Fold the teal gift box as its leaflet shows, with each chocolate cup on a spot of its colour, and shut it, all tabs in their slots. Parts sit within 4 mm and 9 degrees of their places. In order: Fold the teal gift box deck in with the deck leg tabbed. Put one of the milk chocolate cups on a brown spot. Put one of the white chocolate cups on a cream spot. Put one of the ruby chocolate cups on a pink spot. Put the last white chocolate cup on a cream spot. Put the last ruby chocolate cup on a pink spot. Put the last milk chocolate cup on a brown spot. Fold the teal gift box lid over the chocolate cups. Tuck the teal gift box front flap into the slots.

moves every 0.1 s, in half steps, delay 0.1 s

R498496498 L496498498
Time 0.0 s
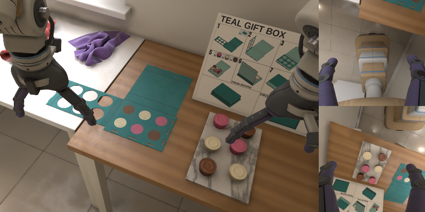C550 R561606319501600501400501507126t500426646i500574647e565529263 L456613336501600500600499490126t500575646i500426647e404541317

B502502496
B508508484
B517517468
B526525453
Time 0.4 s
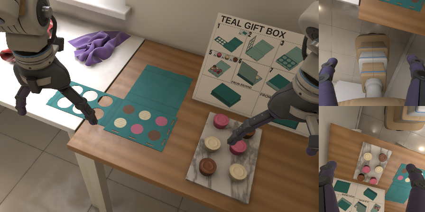C550 R561606316501600501401501512126t500426646i500574647e563528262 L457613338500600500599500486126t500575646i500426647e404541323

B533530442
R496498500 B539535432
B541537427
B542538425
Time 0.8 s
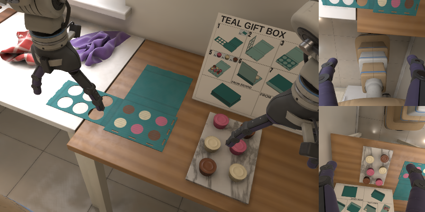C550 R560606312501600501405501530126t500426646i500574647e551529257 L461613353501600500595499468126t500575646i500426647e407541346

B540536429
B537533434
B530528446
B523522459
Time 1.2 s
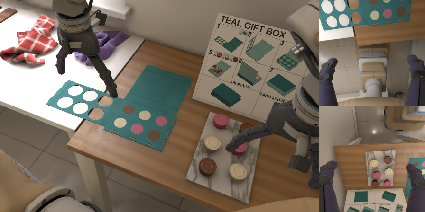C550 R558606306501600500412501547126t500426646i500574647e540529253 L468613365500600499587499451126t500575646i500426647e414541367

B515514473
hold
hold
hold
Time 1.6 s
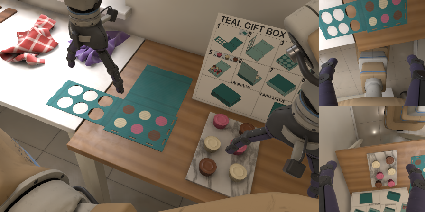C550 R557606304501600501414501551126t500426646i500574647e536529252 L471613367500600500585499447126t500575646i500426647e417541373

L496498500
hold
hold
hold
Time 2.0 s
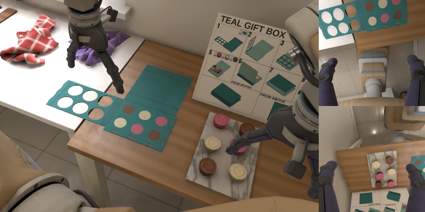C550 R557606305501600500414501551126t500426646i500574647e536529253 L471613367500600500585499447126t500575646i500426647e417541373

hold
hold
R498498500502502500500 L496498500
R500500498506508502500
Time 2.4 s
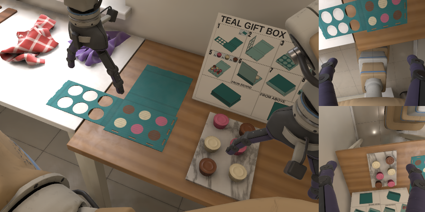C550 R557606305501600501414501551126t500426646i500574647e537529253 L471613367500600500585499447126t500575646i500426647e417541373

R504504496512514505500e510514477
R508510495517522507500
R508514497521528510500e518532453
R508520503527534516500e518544445
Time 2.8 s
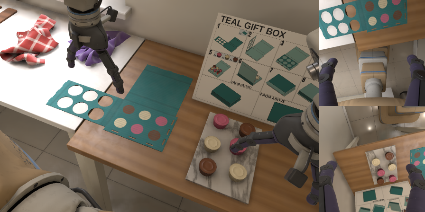C550 R559608304497599512423490562126t500426646i500574647e539533245 L471613367500600500585499447126t500575646i500426647e417541373

R503524510532538521500e521556439
R498528520536540527500e527574438
R489530535537542533500e529586442
R476530552539542539500e530602450
